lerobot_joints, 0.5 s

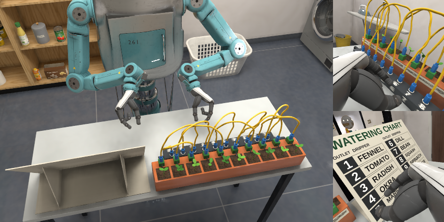R joints 21 17 -60 123 -42 -101 135, 450 -98 138, 76 29 -58, 38 -93 2, 13, tips 15 27 125, 15 67 125, 7 43 74. L joints 25 43 -67 126 -30 -89 153, 448 187 96, 74 -36 -58, -45 -89 -2, 13, tips 15 -27 124, 15 -67 125, 6 -43 74. Torso joints 332. Base. Camera 1203 -108 987, -68 13 -72, 20 98 -1
{"right_j1.pos": 21.3, "right_j2.pos": 17.4, "right_j3.pos": -60.3, "right_j4.pos": 122.7, "right_j5.pos": -41.5, "right_j6.pos": -100.5, "right_j7.pos": 134.9, "right_grip.pos": 13, "right_thumb_x.pos": 15.0, "right_thumb_y.pos": 27.0, "right_thumb_z.pos": 124.5, "right_index_x.pos": 15.2, "right_index_y.pos": 66.5, "right_index_z.pos": 125.3, "right_middle_x.pos": 6.6, "right_middle_y.pos": 43.3, "right_middle_z.pos": 74.5, "left_j1.pos": 24.8, "left_j2.pos": 42.8, "left_j3.pos": -66.8, "left_j4.pos": 126.2, "left_j5.pos": -30.2, "left_j6.pos": -88.8, "left_j7.pos": 153.2, "left_grip.pos": 14, "left_thumb_x.pos": 14.7, "left_thumb_y.pos": -26.7, "left_thumb_z.pos": 124.4, "left_index_x.pos": 15.2, "left_index_y.pos": -66.5, "left_index_z.pos": 125.2, "left_middle_x.pos": 6.2, "left_middle_y.pos": -43.4, "left_middle_z.pos": 74.2, "t1.pos": 332.2, "forward.pos": 0.0, "left.pos": 0.0, "turn_left.pos": 0.0}

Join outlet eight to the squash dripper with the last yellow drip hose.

{"right_j1.pos": 17.2, "right_j2.pos": 17.7, "right_j3.pos": -56.3, "right_j4.pos": 128.6, "right_j5.pos": -41.5, "right_j6.pos": -102.9, "right_j7.pos": 127.3, "right_grip.pos": 60, "right_thumb_x.pos": 14.9, "right_thumb_y.pos": -4.9, "right_thumb_z.pos": 124.7, "right_index_x.pos": 15.0, "right_index_y.pos": 98.8, "right_index_z.pos": 125.5, "right_middle_x.pos": 6.6, "right_middle_y.pos": 43.2, "right_middle_z.pos": 74.5, "left_j1.pos": 23.7, "left_j2.pos": 48.0, "left_j3.pos": -66.0, "left_j4.pos": 132.9, "left_j5.pos": -27.0, "left_j6.pos": -90.8, "left_j7.pos": 150.6, "left_grip.pos": 61, "left_thumb_x.pos": 15.2, "left_thumb_y.pos": 5.3, "left_thumb_z.pos": 124.6, "left_index_x.pos": 15.1, "left_index_y.pos": -99.5, "left_index_z.pos": 125.3, "left_middle_x.pos": 6.3, "left_middle_y.pos": -43.7, "left_middle_z.pos": 73.6, "t1.pos": 332.0, "forward.pos": 0.0, "left.pos": 0.1, "turn_left.pos": 0.0}
